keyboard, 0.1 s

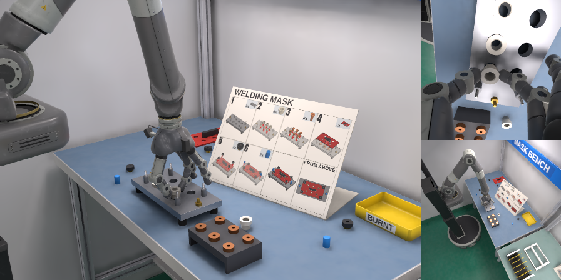R -115 612 1255, 1 100 0, 72 -1 70, 26, tips 0 -27 175, 30 95 176, 0 22 178, -30 95 176. Base. Camera 685, -1 36 93, 100 3 0

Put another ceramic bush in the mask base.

> f3 x15
